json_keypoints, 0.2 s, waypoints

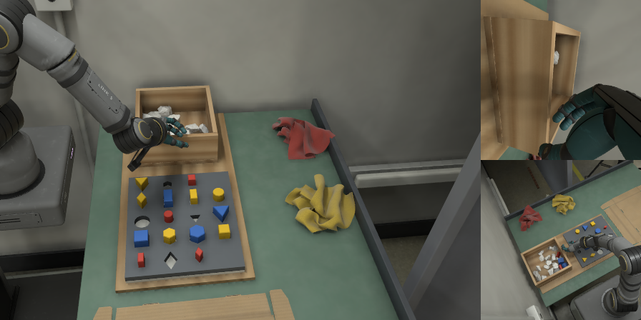R 459 64 132, 72 17 -67, -17 98 6, 29, tips 13 19 104, 18 60 105, 3 61 105. Base. Camera 421 -851 897, 15 72 -67, 99 -16 5
{"arm": {"points": [372.7, 44.4, 212.8, 463.5, 40.2, 130.7, 455.1, 88.7, 133.7], "thumb": [13.0, 18.7, 104.1], "index": [17.9, 60.5, 104.9], "middle": [3.4, 60.6, 105.1]}, "base": [0.0, 0.0, 0.000]}

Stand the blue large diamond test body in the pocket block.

{"arm": {"points": [370.6, 73.1, 225.7, 460.8, 88.0, 144.1, 442.3, 133.8, 147.2], "thumb": [13.2, 19.3, 104.1], "index": [17.9, 59.7, 104.9], "middle": [3.4, 59.8, 105.0]}}
